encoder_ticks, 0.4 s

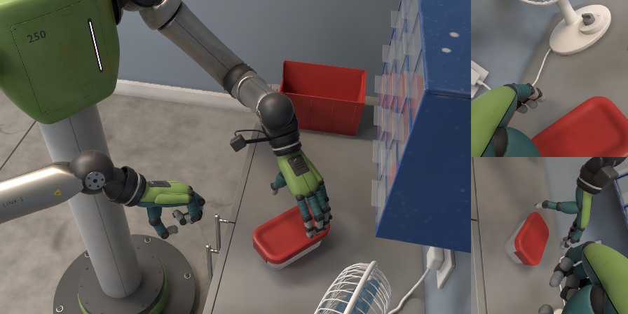R joints 78 41 -86 115 60 -45 -6, 519 -19 1009, 43 3 -90, 15 98 10, 12, tips 17 28 107, 18 66 108, 6 44 74, -10 40 66, -21 39 59. L joints 30 29 -23 105 30 -80 19, 591 206 939, 4 -5 -100, -98 18 -5, 96, tips 15 21 118, 21 -115 119, 4 -115 120, -13 -116 116, -28 -111 98. Camera 998 -317 1781, -52 46 -72, 67 75 0
2934,2517,1068,3358,2729,1538,1974,12,17,28,107,18,66,108,6,44,74,-10,40,66,-21,39,59,2392,2381,1788,3239,2390,1134,2270,96,15,21,118,21,-115,119,4,-115,120,-13,-116,116,-28,-111,98

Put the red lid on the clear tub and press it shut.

2934,2517,1068,3358,2729,1538,1974,12,17,28,107,18,66,108,6,44,74,-10,40,66,-21,40,59,2399,2420,1826,3304,2439,1069,2276,96,16,21,118,21,-115,119,4,-115,120,-13,-115,117,-28,-112,97
